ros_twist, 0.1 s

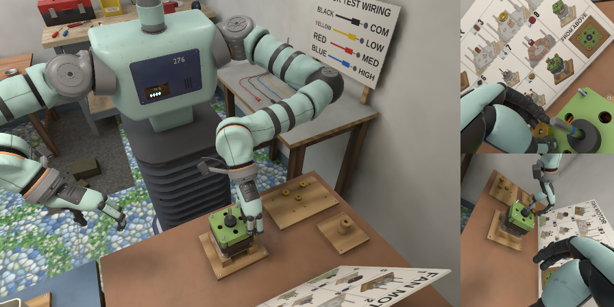R 423 -254 212, 0 0 -100, 50 86 0, 65, tips 12 1 104, 20 78 105, 5 79 105. L 509 28 122, -1 1 -100, -100 5 1, 16, tips 14 -23 105, 20 -51 106, 5 -53 106. Base. Camera 833 -146 664, -69 30 -66, 43 90 -5

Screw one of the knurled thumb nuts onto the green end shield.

right_twist: {linear: {x: -0.002, y: 0.005, z: 0.002}, angular: {x: 0.00, y: 0.00, z: 0.00}}
right_gripper: {position: 0.065}
right_thumb: {thumb_x: 0.000, thumb_y: 0.000, thumb_z: 0.000}
right_index: {index_x: 0.000, index_y: 0.000, index_z: 0.000}
right_middle: {middle_x: 0.000, middle_y: 0.000, middle_z: 0.000}
left_twist: {linear: {x: -0.003, y: 0.002, z: -0.003}, angular: {x: 0.05, y: 0.00, z: -2.08}}
left_gripper: {position: 0.000}
left_thumb: {thumb_x: 0.004, thumb_y: -0.038, thumb_z: -0.001}
left_index: {index_x: -0.001, index_y: 0.020, index_z: 0.001}
left_middle: {middle_x: -0.001, middle_y: 0.010, middle_z: -0.001}
cmd_vel: {linear: {x: 0.000, y: 0.000}, angular: {z: 0.00}}
